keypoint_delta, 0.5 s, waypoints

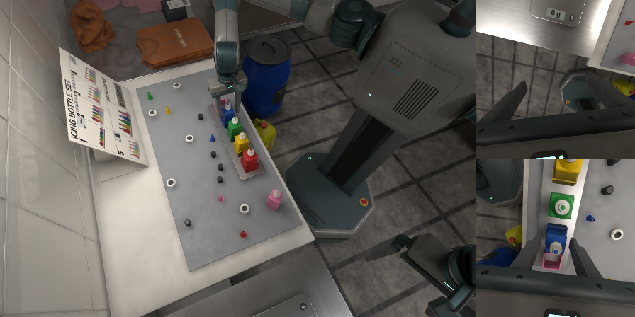R -25 784 651, 0 100 0, -93 0 -37, 60. L 342 579 40, 0 100 0, -69 0 73, 128. Base. Camera 876, 2 87 49, 100 -2 0

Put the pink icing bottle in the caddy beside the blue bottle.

R504461493504500501497501497 L500500500500500500500500500 B500500500
